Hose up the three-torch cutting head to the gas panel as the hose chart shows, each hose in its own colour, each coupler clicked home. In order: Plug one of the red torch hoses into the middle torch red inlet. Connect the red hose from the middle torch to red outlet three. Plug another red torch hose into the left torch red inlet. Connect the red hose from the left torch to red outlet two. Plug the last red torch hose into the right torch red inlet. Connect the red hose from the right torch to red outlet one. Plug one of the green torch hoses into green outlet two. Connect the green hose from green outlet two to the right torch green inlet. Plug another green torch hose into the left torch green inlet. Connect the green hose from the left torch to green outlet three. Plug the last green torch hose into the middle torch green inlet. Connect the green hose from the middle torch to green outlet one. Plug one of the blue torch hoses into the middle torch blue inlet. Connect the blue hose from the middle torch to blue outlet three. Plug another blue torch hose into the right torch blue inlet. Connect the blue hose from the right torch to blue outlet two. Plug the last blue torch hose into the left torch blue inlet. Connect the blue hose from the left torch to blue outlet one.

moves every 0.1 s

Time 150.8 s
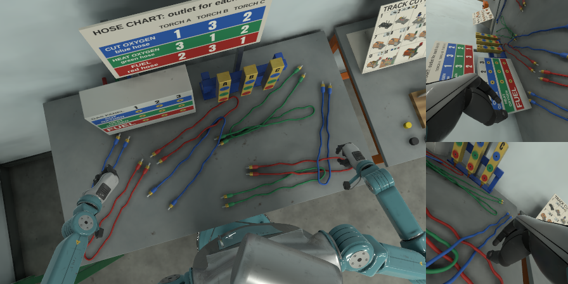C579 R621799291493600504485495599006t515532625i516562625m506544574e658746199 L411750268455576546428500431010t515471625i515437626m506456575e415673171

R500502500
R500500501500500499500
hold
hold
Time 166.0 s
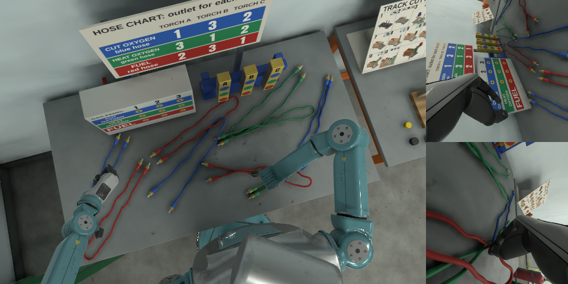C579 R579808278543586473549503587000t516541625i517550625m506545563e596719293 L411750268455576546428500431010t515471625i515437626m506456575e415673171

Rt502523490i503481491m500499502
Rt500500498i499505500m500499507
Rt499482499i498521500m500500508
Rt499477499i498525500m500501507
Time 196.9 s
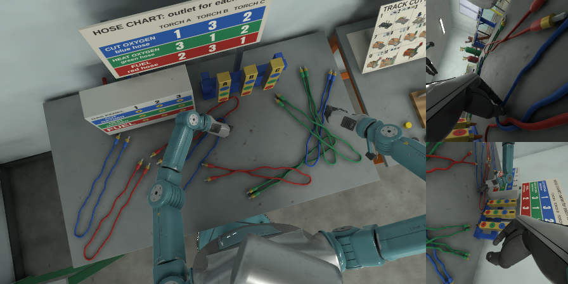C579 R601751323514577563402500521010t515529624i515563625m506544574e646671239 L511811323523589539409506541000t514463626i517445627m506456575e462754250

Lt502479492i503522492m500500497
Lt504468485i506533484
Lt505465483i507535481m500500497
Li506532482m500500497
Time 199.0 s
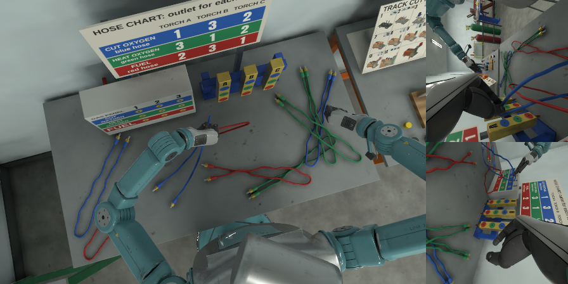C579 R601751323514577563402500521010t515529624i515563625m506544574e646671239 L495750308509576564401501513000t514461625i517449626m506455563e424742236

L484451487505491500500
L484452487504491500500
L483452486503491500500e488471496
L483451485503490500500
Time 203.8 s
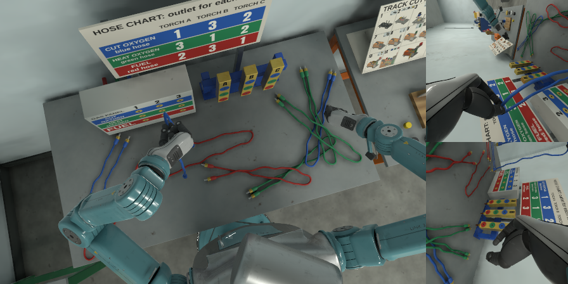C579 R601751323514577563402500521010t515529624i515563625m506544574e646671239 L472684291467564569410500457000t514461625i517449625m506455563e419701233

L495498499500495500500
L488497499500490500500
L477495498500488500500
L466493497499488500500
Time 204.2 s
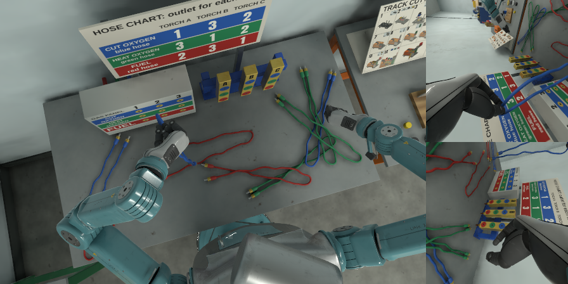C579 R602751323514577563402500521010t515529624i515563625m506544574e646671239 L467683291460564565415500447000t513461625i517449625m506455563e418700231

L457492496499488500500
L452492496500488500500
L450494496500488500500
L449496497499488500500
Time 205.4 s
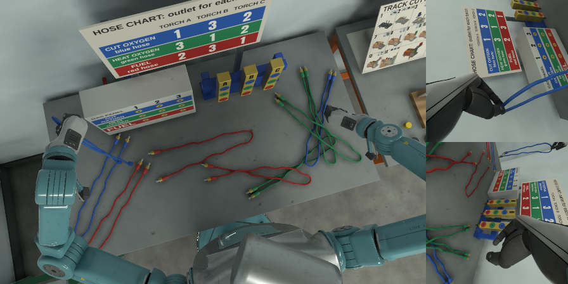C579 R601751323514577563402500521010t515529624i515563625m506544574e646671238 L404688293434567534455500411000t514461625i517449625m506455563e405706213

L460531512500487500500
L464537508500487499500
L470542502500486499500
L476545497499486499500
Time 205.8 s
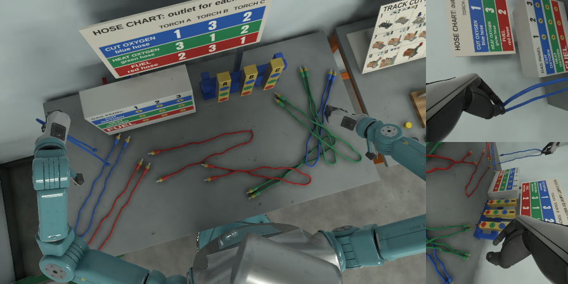C579 R601751323514577563402500521010t515529624i515563625m506544574e646671238 L388703296429568520473500404000t514460625i517449625m506455563e403713210

L483547492499486498500
L489549488500486497500
L495550485500485497500e495512480
L500551483499485497500
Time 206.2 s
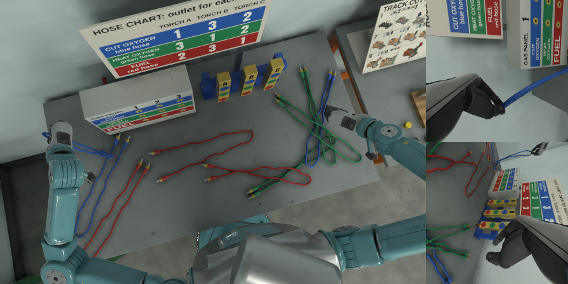C579 R601751323514577563402500521010t515529624i515563625m506544574e646671238 L382723290429570504494500400000t514460625i517449625m506455563e401720202

L501550480500485496500
L500548477500485496500
L498545474500485496500
L498544472500485496500
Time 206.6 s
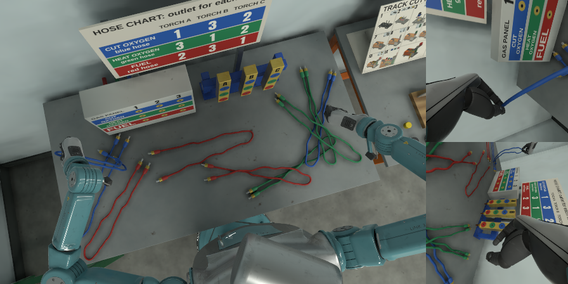C579 R601751323514577563402500521010t515529624i515563625m506544574e646671239 L383744280433574489516500401000t513460625i517450625m506455563e400724194

L498543471501485496500
L497543470501485496500t505470486i506529485
L495542469501485496500t505469485i506530484
L494541469501485496500t505470486i506529485
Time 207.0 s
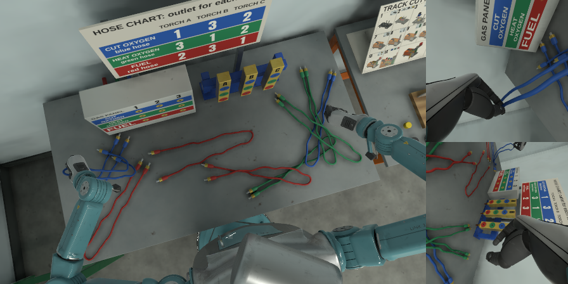C579 R601751323514577563402500521010t515529624i515563625m506544574e646671239 L381762267441578477537500407000t513461625i517450625m506455563e399726185

L495540467501486496500t504477491i504521490m500500499
L495538465502486496500t503483494i503515494
L494535465502486497500
L494534466502485497500
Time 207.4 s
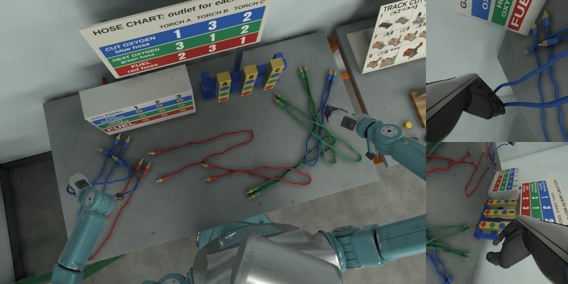C579 R601751323514577563402500521010t515529624i515563625m506544574e646671239 L380776254450581469553500415000t513461625i517449625m506455562e400724177

L495536466502486496500m500500501
L497537466503486496500
L497537465503486497500
L497536467503486497500
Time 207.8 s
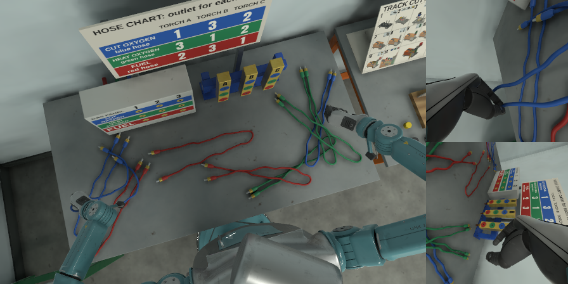C579 R601751323514577563402500521010t515529624i515563625m506544574e646671239 L378794237463585462571500430000t513461625i517449625m506455563e400723172

L497533473503486497500
L498528479503486497500
L499520487504487497500
L499513493504488498500
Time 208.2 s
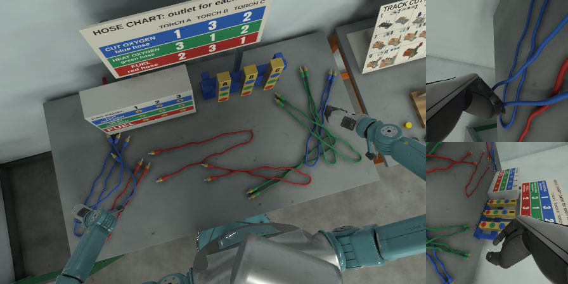C579 R601751323514577563402500521010t515529624i515563625m506544574e646671239 L378806228474588460584500445000t513461625i517449625m506455563e400724172

L499506497502492499500
hold
hold
hold
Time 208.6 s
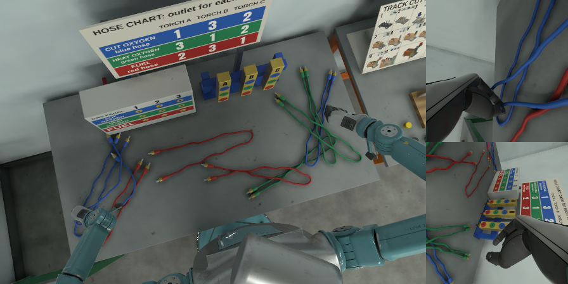C579 R601751323514577563402500521010t515529624i515563625m506544574e646671239 L378807227478589460587500451000t513461625i517449625m506455563e400725173

hold
hold
Lt502491496i501506497m500501503
Lt502508499i499485502m500502507
Lt501520500i498477501m500501507
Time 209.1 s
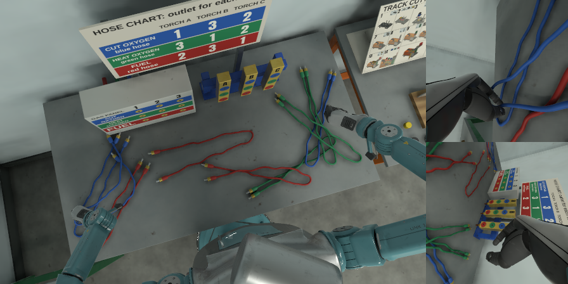C579 R601751323514577563402500521010t515529624i515563625m506544574e646671239 L378807227478589460587500451000t512464624i517444626m506457567e400725173

Lt503521500i498477500m500500506
Lt502516500i499483498m500499504
Lt501506500i500493499m500500502
Li500498500m500500503
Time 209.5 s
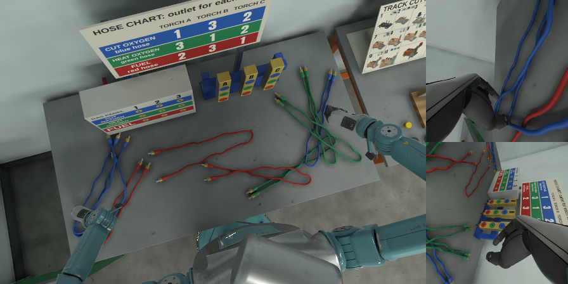C579 R601751323514577563402500521010t515529624i515563625m506544574e646671239 L378807227478589460587500451028t515482625i515423625m506456572e400725173

Li500501500
hold
L500499501
L501492503
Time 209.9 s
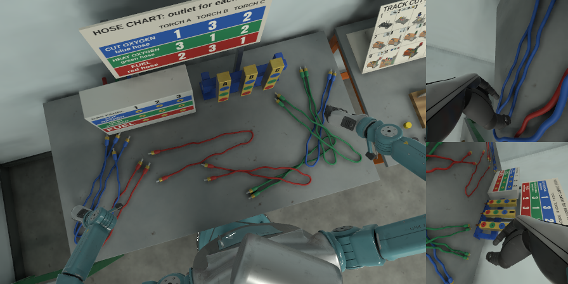C579 R601751323514577563402500521010t515529624i515563625m506544574e646671239 L378807228478589460587500451027t515482625i515425625m506456574e400725173

L503481505
L505465508
L507455510
L506462509
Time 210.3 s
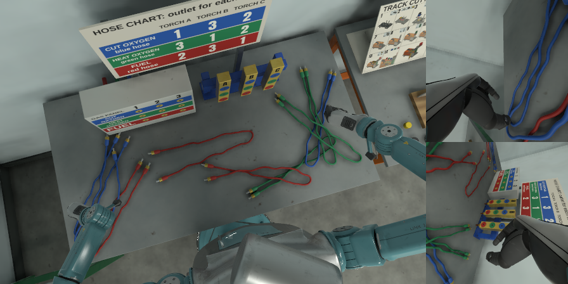C579 R601751323514577563402500521010t515529624i515563625m506544574e646671239 L380792231478589460587500451027t515482625i515425625m506456574e400721171

L503476505
L501490502
L500497501
hold
hold
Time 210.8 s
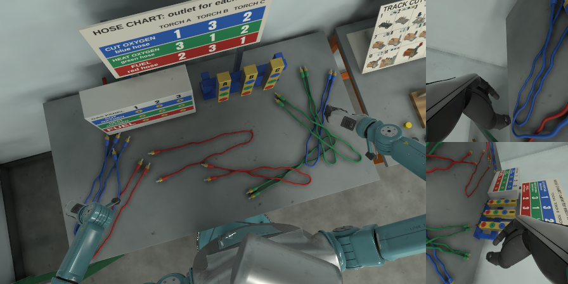C579 R601751323514577563402500521010t515529624i515563625m506544574e646671239 L380788232478589460587500451027t515482625i515425625m506456574e400720171

hold
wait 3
Re497497501
hold
R500500501501500500500e499499501 L501499501500502500500t500495499i500504500
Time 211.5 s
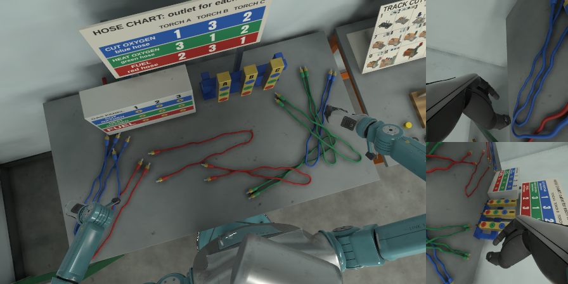C579 R601751323514577563402500521010t515529624i515563625m506544574e645670239 L380788232478589460587500451027t515482625i515425625m506456574e400720171

R501501501502501500500 L503497503500507500500t500489499i500510500
R503502502504504500500 L507493507499514501500t500496499i500502500
R506504504506506500500 L513487512498523502500t500488498i501510498m500500498
R507507504507508499500 L518481517497530502500t500499500i500503500m499500500
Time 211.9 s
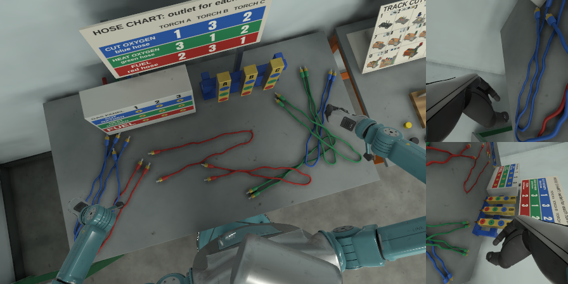C579 R602752324516574565403499525010t515529624i515563625m506544574e652678237 L382786234471588463579500439017t515475624i515430625m507456574e401718169

R504511502505509498500 L520477522497533503500t500499501m500500501
R498514500504508497500e520546501 L521476524498534503500t500500501i500501501
R496516498502507497500e513539505 L521477524499534503500t501494499i501507499m501500500
R495516496500506496500e507531508 L522478523499533503500t500499500i500501500m499500500e503493489
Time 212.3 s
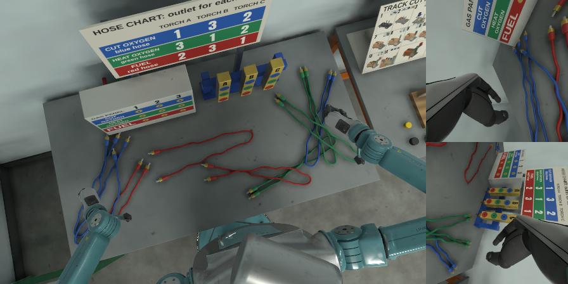C579 R603758324527569568407501537010t515529624i515563625m506544574e660696237 L391775245451585481536500407011t515471624i516435625m507456574e402713165

R493518495498505496500e504525511 L521476523499533504500t500495499i500505499m500500499
R490521495496503496500e502529514 L520474523500533504500t500487496i501512496m500500497
R488522495495502496500e501536515 L519474522500533503500t499500500i499500500m500500501
R486523493494500496500e502547512 L520473521501533503500t499504501i499495501m500500501
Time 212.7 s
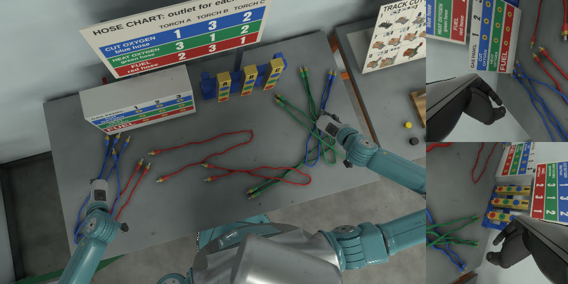C579 R601765322534569563409507541010t515529624i515563625m506544574e661709242 L399766255443582503495500400000t516463622i516444623m507456572e403710161

R484524491493498496500e498558510 L520473520501534503500
R482524491491496497500e493562509 L518475518502534504500
R478523491490494497500 L514480516502533503500
R474522490490491497500 L509485513502528502500
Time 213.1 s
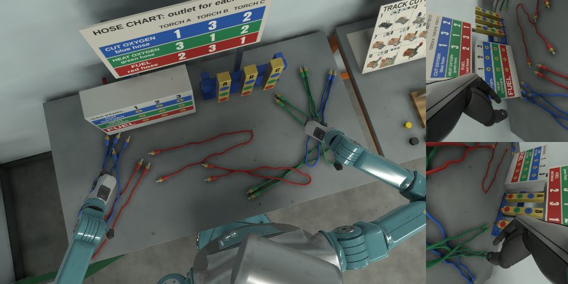C579 R594775319535575556408516537010t515529624i515563625m506544574e659733247 L407755264447579531448499414009t515470624i515436625m506456574e404707159

R471522487490489498500 L504490510502520502500
R470521486490487498500 L502494506502512501500
R468520487490485499500 L502498503501506500500
R466519487491483500500
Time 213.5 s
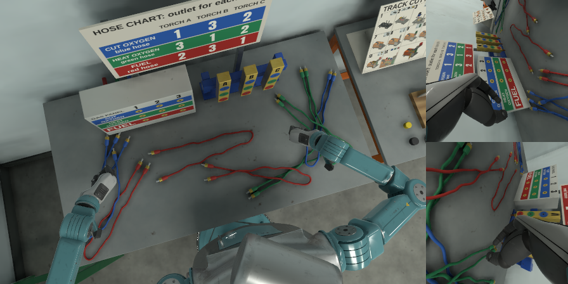C579 R580785312528582550404524514010t515529624i515563625m506544574e651747253 L409751268456577546428500431009t515470624i515436625m506456574e404707160

R465517485491482501500
R466512484491480501500
R465506484492478502500
R464501485493476503500
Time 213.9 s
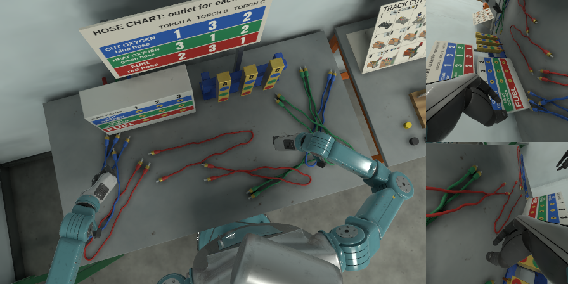C579 R564791306512588545404522483010t515529624i515563625m506544574e643754259 L409751268456577546428500431009t515470624i515436625m506456574e404707160

R462499484493475504500
R461498482494474505500
R460498480495473506500
R461499479496472507500
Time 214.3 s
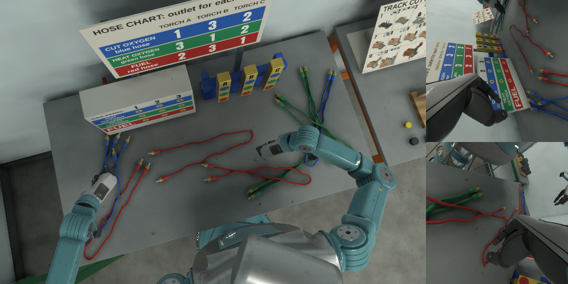C579 R547790298490592538416513447010t515529624i515563625m506544574e632759266 L409751268456577546428500431009t515470624i515436625m506456574e404707160

R463501479497471507500
R464502479498470509500
R463502478498469510500
R463501477499469511500
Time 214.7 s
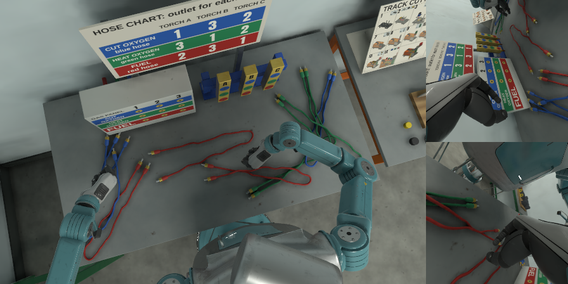C579 R530791288465590525446502416010t515529624i515563625m506544574e619763270 L409751268456577546428500431009t515470624i515436625m506456574e404707160

R464500478499469512500
R465503479499469513500
R467510479500469513500
R472517481500470514500
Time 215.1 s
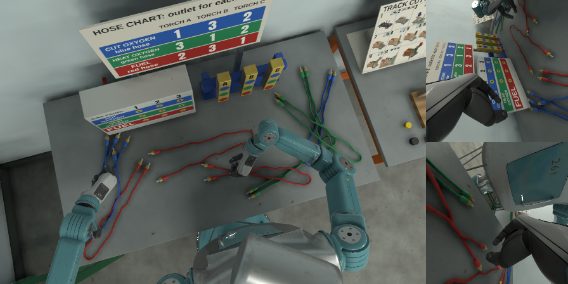C579 R515792278443582502489495401010t515529624i515563625m506544574e603767273 L409751268456577546428500431009t515470624i515436625m506456574e404707160

R482518486499473513500
R491515491499478511500
R497511494500485508500
R499508497500491505500
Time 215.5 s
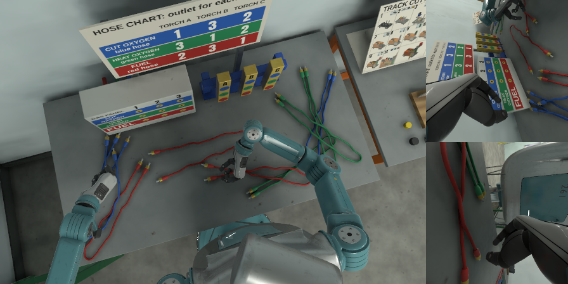C579 R509798273433572482521494402010t515529624i515563625m506544574e594769273 L409751268456577546428500431009t515470624i515436625m506456574e404707160

hold
R500501500
hold
hold
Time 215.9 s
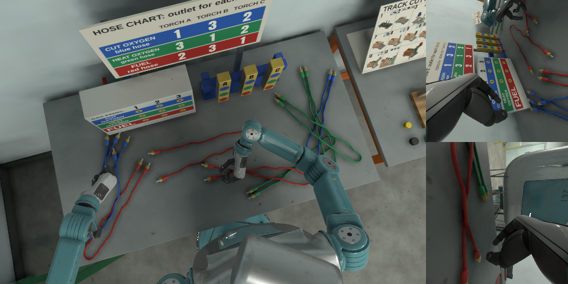C579 R509799272432570478526495403010t515529624i515563625m506544574e593769273 L409751268456577546428500431009t515470624i515436625m506456574e404707160

R496509500
R493518499
R494525499
R497527500501501500500
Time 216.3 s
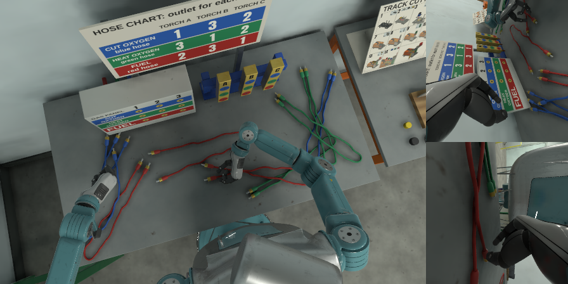C579 R507807272432570478526495403010t515529624i515563625m506544574e591771271 L409751268456577546428500431009t515470624i515436625m506456574e404707160

R499522500
R501513500
R501506500
hold
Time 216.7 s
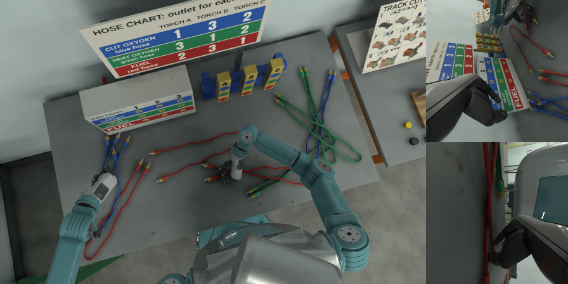C579 R507812272432570480525496403009t513529624i515563625m506544574e590772270 L409751268456577546428500431009t515470624i515436625m506456574e404707160

hold
Rt502502500i500499500
Rt502504500i500496500
hold
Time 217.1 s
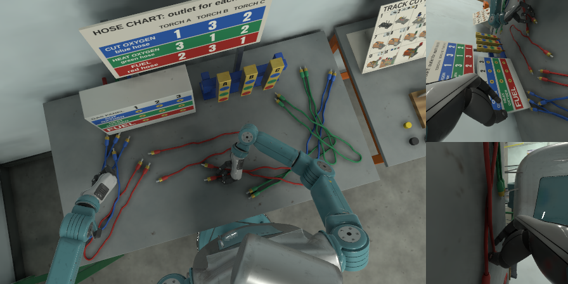C579 R507812272432570480525496403007t513531624i515563625m506544574e590772270 L409751268456577546428500431009t515470624i515436625m506456574e404707160

R500502499t502504500
Rt502504500i501495500
Rt502504500i501495500
Rt502504500i501494500
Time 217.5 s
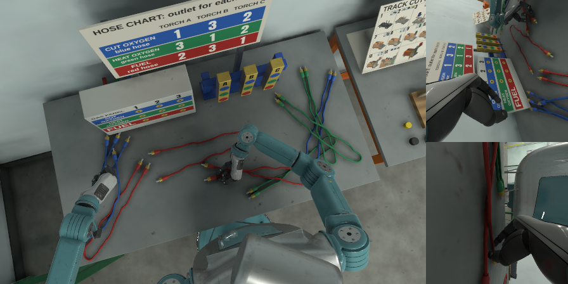C579 R507812272432570479525496403002t514535624i515560626m506544574e590772270 L409751268456577546428500431009t515470624i515436625m506456574e404707160

Rt501504500i501493499
Rt501504500i501492499
Rt501504500i501492499
Rt501504500i501492499
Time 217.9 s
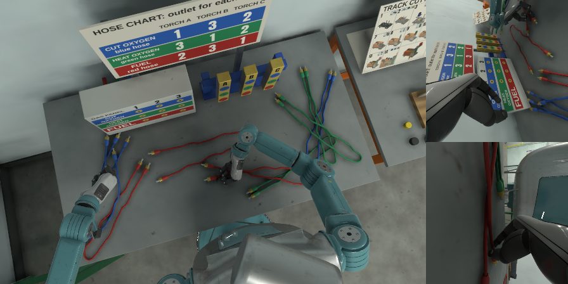C579 R507811272432570479525496403000t514537625i516557627m506544574e590772270 L409751268456577546428500431009t515470624i515436625m506456574e404707160

Rt501505500i501491498
Rt501506499i501493498
Rt502513496i503484495m500500499
Rt503525490i505473488m500500497
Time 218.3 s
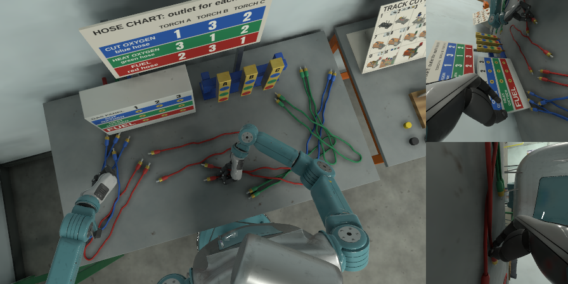C579 R507811272432570480525496403000t514538625i516554626m506544574e590772270 L409751268456577546428500431009t515470624i515436625m506456574e404707160

Rt505534483i507465481
Rm500500497
Rt505533484m500500497
Rm500500497
Rm500500497
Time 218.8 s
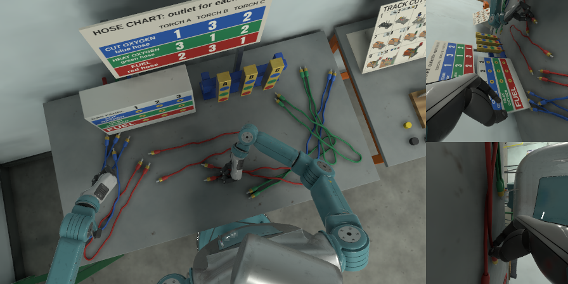C579 R507811272432570479525496403000t514539625i516554626m506544569e590772270 L409751268456577546428500431009t515470624i515436625m506456574e404707160

Rm500500497
Rm500500497
R500501500m500500497
R500498500m500500497
R501492501500502499500
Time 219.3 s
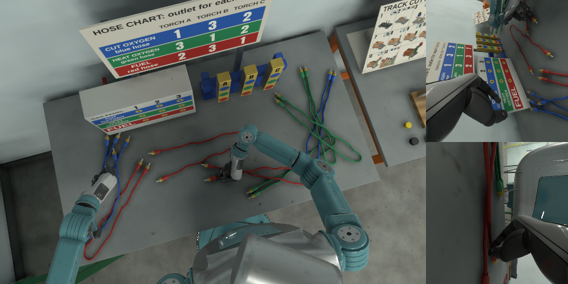C579 R507811272432571480525496403000t514539625i516554626m506544565e590772270 L409751268456577546428500431009t515470624i515436625m506456574e404707160

R503482502500507500500t504530486i506467483m500501498
R506477506500512500500t503523490i504474488m500501498
R511478513500516500500t502516494i503481493
R514482520501518500500t503520493i504478491
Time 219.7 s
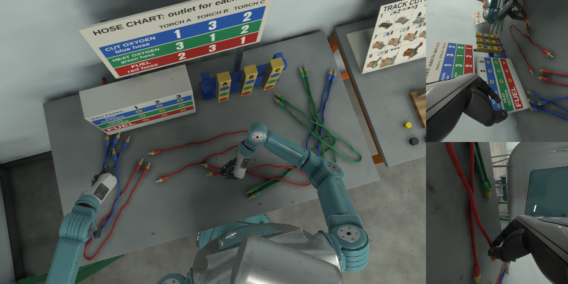C579 R509803275430571491509496401000t515538625i517554626m506545563e598772269 L409751268456577546428500431009t515470624i515436625m506456574e404707160

R515487523501519500500t503523491i504475489 L500500500
R516490523500519500500t502517494i503481493
R517492523500519500500
R518494523500519500500t502517494
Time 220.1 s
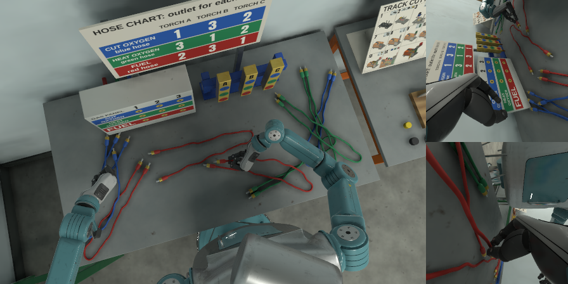C579 R517798287431571513478497402000t518537625i523553626m506545562e609772267 L409751268456577546428500431009t515470624i515436625m506456574e404707160

R519494523500519500500
R519494524500519499500
R518494525501519499500
R517494526501519500500
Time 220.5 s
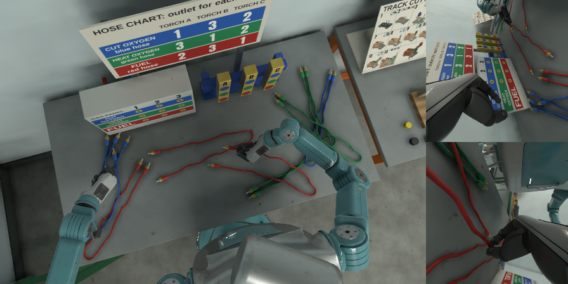C579 R525796298438572532452498412000t519537625i524552626m506545562e618770264 L409751268456577546428500431009t515470624i515436625m506456574e404707160

R517496526500519500500
R516497526500520499500
R516498526500520499500
R516497526501519500500
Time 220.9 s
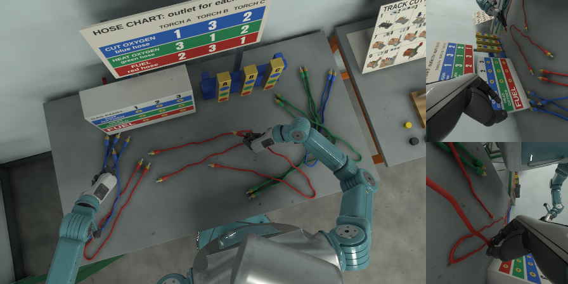C579 R532794310450572548429498429000t519537625i524552626m506545562e624769262 L409751268456577546428500431009t515470624i515436625m506456574e404707160

R516495527501519500500
R514495528500519499500t498520493i496481492
R512496529500519499500t498518494i496483493
R508498529500519499500
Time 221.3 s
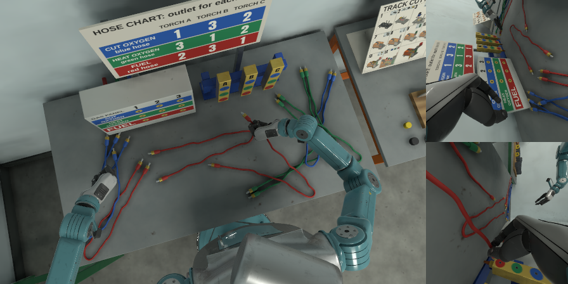C579 R538793322466572560413499451000t514537625i517553626m506545562e627768261 L409751268456577546428500431009t515470624i515436625m506456574e404707160

R504500528500519499500
R499501525500516500500t503519493i503480492
R496503520500511500500t503522491i504477490
R495504514500507499500t503525490i504474488
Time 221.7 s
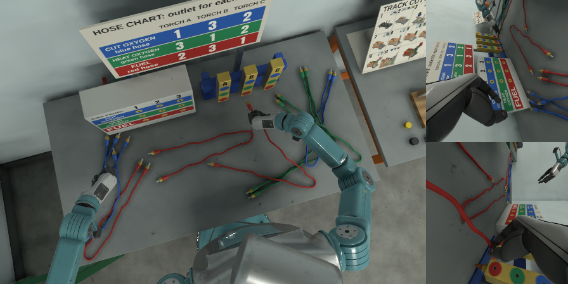C579 R539793332478573565405499469000t515538625i518554626m506545562e622769263 L409751268456577546428500431009t515470624i515436625m506456574e404707160

R496503509t503528488i503471486
R497501506t504530486i505468484
Rt505533484i506465481
hold
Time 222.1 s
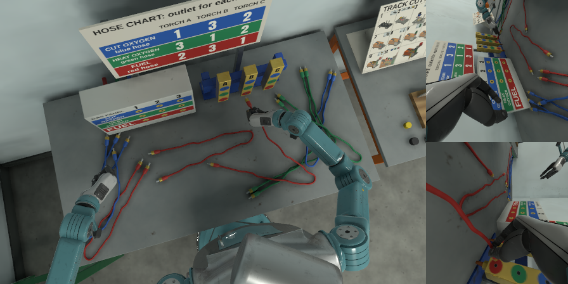C579 R538794335481573566404500472000t514538625i517553626m506545562e620769264 L409751268456577546428500431009t515470624i515436625m506456574e404707160

hold
hold
R503500502
R505500504
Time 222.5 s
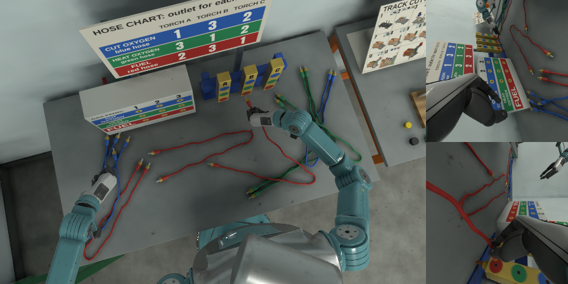C579 R538794335481573566404500472000t514538625i517553626m506545562e620769264 L409751268456577546428500431009t515470624i515436625m506456574e404707160

R505499505
R502500504
R500500504t504527489i505472487
R498500505t503519493i503479492
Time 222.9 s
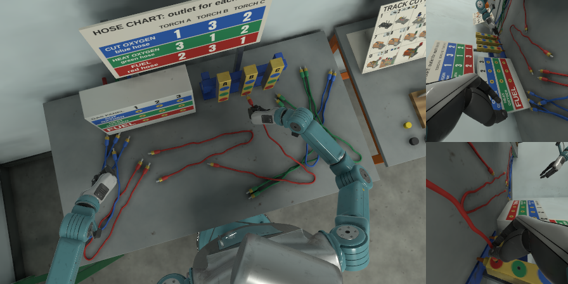C579 R539794337481573566404500472000t514538625i517553626m506545562e620769265 L409751268456577546428500431009t515470624i515436625m506456574e404707160

R498500506t503517494i503482493
R498500506
R499500504
Rt504521492i504479491
